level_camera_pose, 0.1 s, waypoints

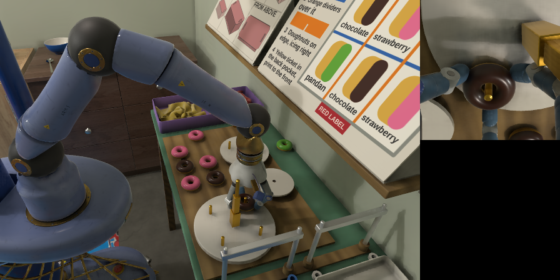R 93 578 518, 1 100 1, -93 1 36, 49, tips 0 -32 146, 28 16 146, -29 16 146. Base. Camera 619, 0 59 81, 100 0 0
R523645380501600501407501536049t500500500i500500500m500500500 B500500500

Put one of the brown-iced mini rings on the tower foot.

R523644380501600501407501536069t500489501i510506500m491505501
